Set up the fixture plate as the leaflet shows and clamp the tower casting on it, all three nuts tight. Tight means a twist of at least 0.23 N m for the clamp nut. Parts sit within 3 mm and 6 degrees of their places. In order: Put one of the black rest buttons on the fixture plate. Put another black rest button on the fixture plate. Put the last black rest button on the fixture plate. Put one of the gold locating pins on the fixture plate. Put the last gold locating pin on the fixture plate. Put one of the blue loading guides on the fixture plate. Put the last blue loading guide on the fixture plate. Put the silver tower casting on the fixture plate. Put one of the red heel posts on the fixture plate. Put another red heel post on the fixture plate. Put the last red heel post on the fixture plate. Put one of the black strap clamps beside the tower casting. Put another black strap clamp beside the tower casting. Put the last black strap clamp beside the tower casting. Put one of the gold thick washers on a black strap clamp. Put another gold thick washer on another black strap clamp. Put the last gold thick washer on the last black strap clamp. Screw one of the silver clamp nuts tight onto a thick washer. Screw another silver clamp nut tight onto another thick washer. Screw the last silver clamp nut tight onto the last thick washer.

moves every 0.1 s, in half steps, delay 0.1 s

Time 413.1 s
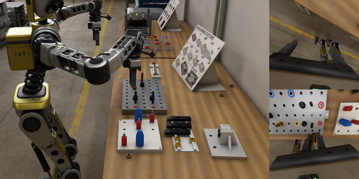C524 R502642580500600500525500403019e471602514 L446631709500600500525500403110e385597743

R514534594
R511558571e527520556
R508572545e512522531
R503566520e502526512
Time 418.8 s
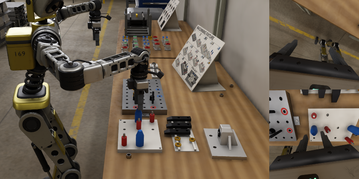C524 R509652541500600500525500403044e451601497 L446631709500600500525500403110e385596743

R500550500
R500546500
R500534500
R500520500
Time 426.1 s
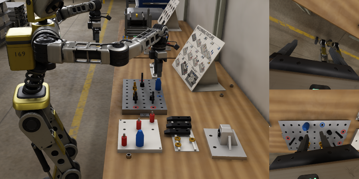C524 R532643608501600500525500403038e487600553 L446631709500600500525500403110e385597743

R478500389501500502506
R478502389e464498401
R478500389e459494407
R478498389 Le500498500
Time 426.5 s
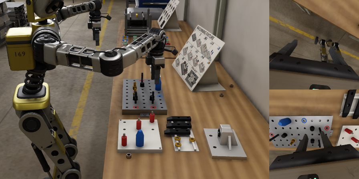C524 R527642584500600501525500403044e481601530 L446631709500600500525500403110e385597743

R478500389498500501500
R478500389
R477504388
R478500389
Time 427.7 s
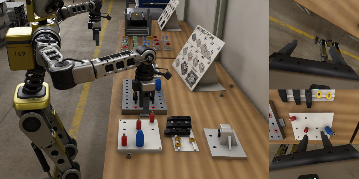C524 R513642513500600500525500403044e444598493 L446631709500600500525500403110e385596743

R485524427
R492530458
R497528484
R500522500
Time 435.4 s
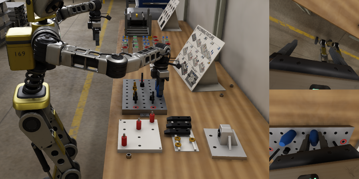C524 R535663600500600500525500403029e485609548 L446631709500600500525500403110e385596743

hold
hold
hold
hold
R500482500
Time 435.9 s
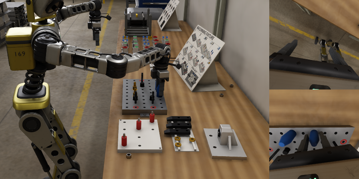C524 R535663600500600500525500403038e485610548 L446631709500600500525500403110e385596743

R500462500
R500442500
R501432494500500500506
R507442471
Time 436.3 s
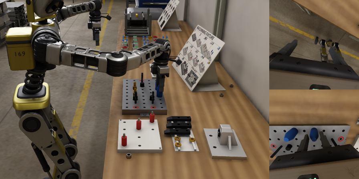C524 R535656600500600500525500403038e486607548 L446631709500600500525500403110e385596743

R514464440500500500511
R518486414e489488448
R523498397500500500508e484492441
R524502393e481496444
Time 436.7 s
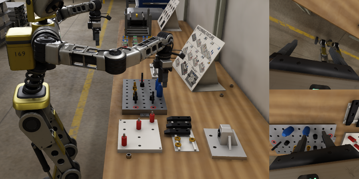C524 R537648589500600500525500403053e485603541 L446631709500600500525500403110e385596743

R523504392498500501512e481496451
R523504394
R522502400500500500500
R517502422
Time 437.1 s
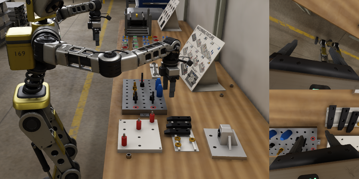C524 R543648566500600500525500403073e481602530 L446632709500600500525500403110e385596743

R511502450
R505502478
hold
R500500500
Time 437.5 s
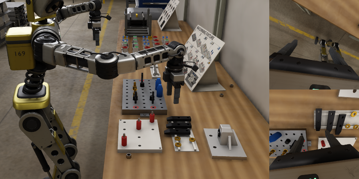C524 R545648554500600500525500403073e479602526 L446631709500600500525500403110e385596743

hold
B500500499
B500500493
B499500481
R500500497 B499500466
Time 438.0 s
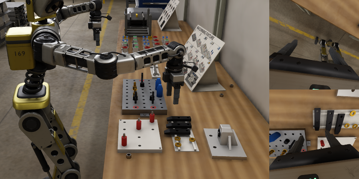C524 R544648552500600500524500403073e478602526 L447631708500600500523500403110e386596743

L502500499 B499500453
B499500443
R499500498 L502500499 B498500434
B498500428
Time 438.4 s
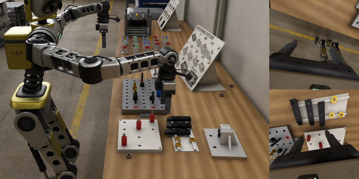C524 R533648529500600500509500400073e466602514 L460632698500600500509500400110e403596742

R499500498500502500500 B498500425
B498500425
R500500500 B498500428
B498500434
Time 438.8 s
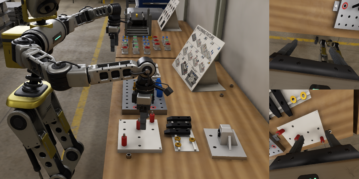C524 R510648498500600500486500401073e442602499 L477631679500600500486500401110e430596735

B498500442
R501500502 B499500452
B499501464
B500501478
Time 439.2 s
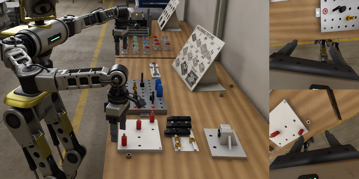C524 R490648480500600500470500405073e420602491 L486631664500600500470500404110e451596725

R503500503
R503500503500498500500 L500500503 B508500508
B520500525
R506502501 L501502502 B534501540
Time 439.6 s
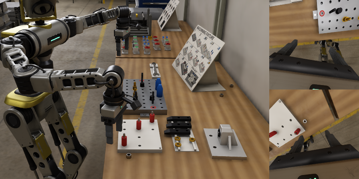C524 R490648479501600500470500405073e418602490 L488631663500600500470500405110e455596723

B545502553
R504500502 L501502502 B553503563
R503500503 B558503569
R503500503 B560504572
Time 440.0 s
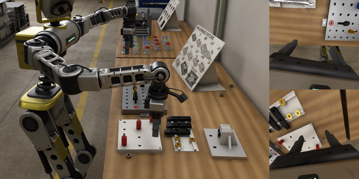C524 R531648493500600500486500401073e453602492 L497631674500600500486500401110e454596728

B558504570
B553503564
B545502554
B535502542
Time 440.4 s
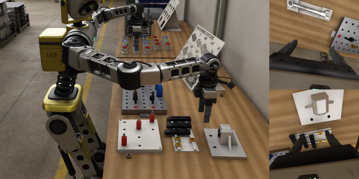C524 R575649520500600500506500400073e501602503 L506632690500600500506500400110e453596734

R497498497 B522501527
B509500511
R495498494 L499498498
hold
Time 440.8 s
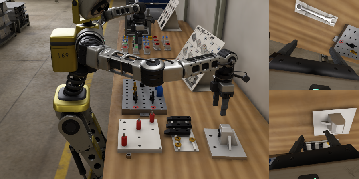C524 R589648530500600500513500401073e520602511 L509632696500600500513500401110e452596737

hold
hold
hold
hold
R502488496
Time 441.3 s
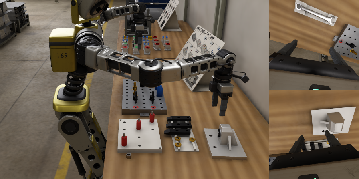C524 R588648529500600500513500401073e519602510 L508631695500600500512500401110e452596737

R503476487500502500500
R506472462500508500500
R509478434500514500500
R512490416500516500500
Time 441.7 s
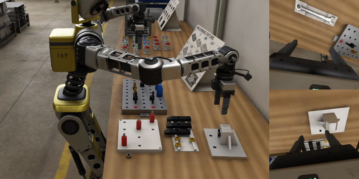C524 R589644524500600500509500400073e519600510 L508631696500600500512500401110e453596737

R514504415500516500500
R511518437500512500500
R508526462499508498500
R503528482
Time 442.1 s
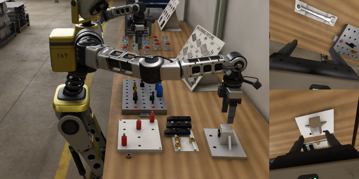C524 R592646509500600501499501400073e520599511 L508631695500600500512500401110e453596737

R501526494
R500518500
R501508502
R500504500
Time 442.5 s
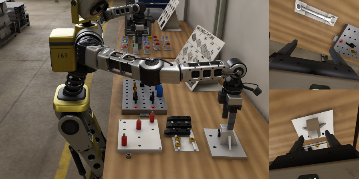C524 R592650507501600500498500400073e520601511 L508631695500600500512500401110e453596737

hold
hold
hold
R498508501
R498520501
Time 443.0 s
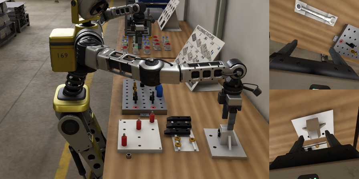C524 R592651507501600500498500400073e520601511 L508631695500600500512500401110e453596737

R500534500
R501538502
R501532502
R500518500
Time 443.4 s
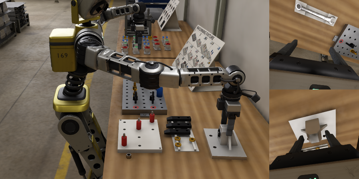C524 R592658507500600500498500400073e519604511 L509631695500600500512500401110e453596737

R500508500
hold
hold
R500500500498500501460
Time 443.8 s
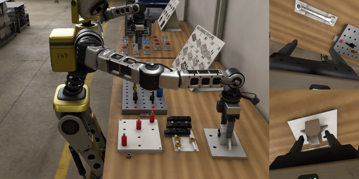C524 R592659507501600500498500400073e519605511 L508631695500600500512500401110e453596737

R500500500498500501460
R500500500500500500460
R500500500500500500490
R500500500500500500490
R500500500500500500490
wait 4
R500486500
R500468500
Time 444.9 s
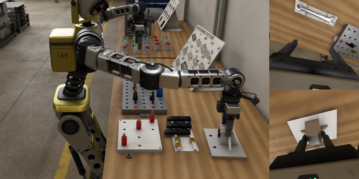C524 R592659507500600500498500400049e520605511 L508631695500600500512500401110e453596737

R498432504
R493398513502500499500e498454491
R483376527e489450483
R472384538e482458478
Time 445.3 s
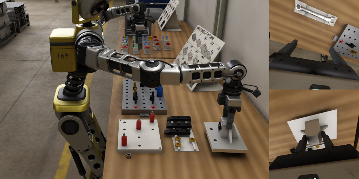C524 R591649508499600500498500400049e519600510 L509631695500600500512500401110e453596736

R456412561e478474469
R442444578
R433468589502498499500
R430484592
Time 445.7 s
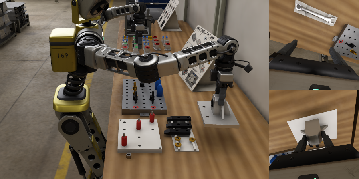C524 R583632520500600500497500400049e515595504 L509631695500600500512500401110e453596737

R430490595500498500500
R432490594500498500500
R430490595e497494497 Le499500498
R430490595503498500500e503484503
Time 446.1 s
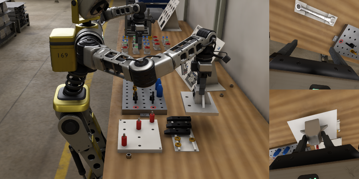C524 R568631539500600499499499400049e511598500 L509631695500600500512500401110e452596737

R432490594e508484509
R433492595500498500500e519490521
R433490595500498500500e523488525
R431488596502496499500e526474533
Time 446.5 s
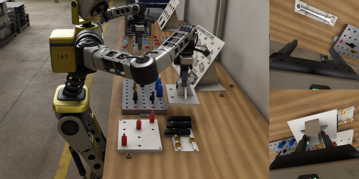C524 R553631559500600499499499400049e513596502 L509632695500600500512500401110e453597736

R430492595e531478542
R431492596e537486552
R433492595501498502500e540492563
R433490595e539484571
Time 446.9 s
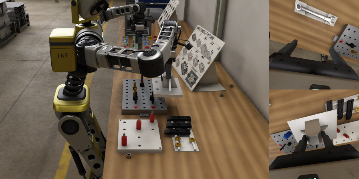C524 R539631578500600499501499400049e520592511 L509631695500600500512500401110e452596737

R432490594e537484578
R432494594502498499500e534484583
R435504588e529492587
R443514576500498500500e522496582
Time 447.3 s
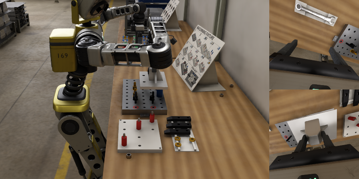C524 R524631598500600500502500400049e528590528 L509632695500600500512500401110e453596736

R463522550e514508553
R483526524e506510523
R497518505e503510503
R498506501e502506499
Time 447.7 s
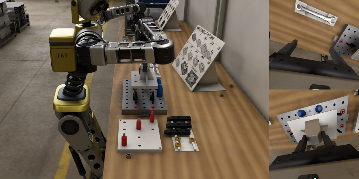C524 R516637610500600500503500400049e531591540 L509632696500600500512500401110e453596737

Re500498500
hold
hold
hold
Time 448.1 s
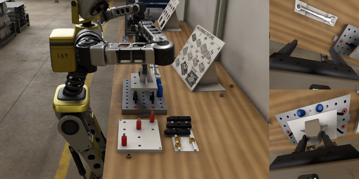C524 R516639610500600500503500400049e531592540 L509632696500600500512500401110e453596737

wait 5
R497492500
hold
hold
R500490500
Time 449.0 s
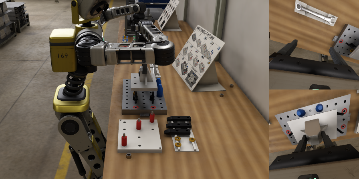C524 R516639610500600500503500400049e531592540 L509632695500600500512500401110e453596736

R500494500
R500500500
R497504500
R497504500
R497502500
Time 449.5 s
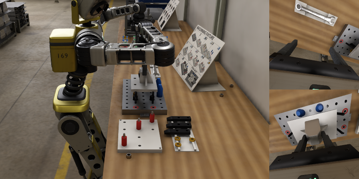C524 R516641610500600500503500400049e531593540 L509632695500600500512500401110e453596736

R500502500
R500504500
R500506500
R499508498
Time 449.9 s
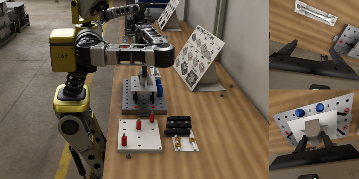C524 R516643610500600500503500400049e531595540 L509632695500600500512500401110e453596736

R500510500
R498508501
R498502501
R498496501
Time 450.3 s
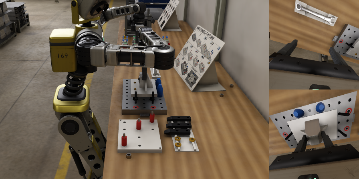C524 R516647610500600500503500400049e531597539 L509632695500600500512500401110e453596736

hold
R499492498
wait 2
R498500501500500500514
hold
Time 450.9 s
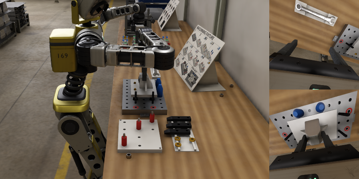C524 R516647609500600500503500400049e531597539 L509632695500600500512500401110e453596737

hold
hold
hold
hold
R500484500
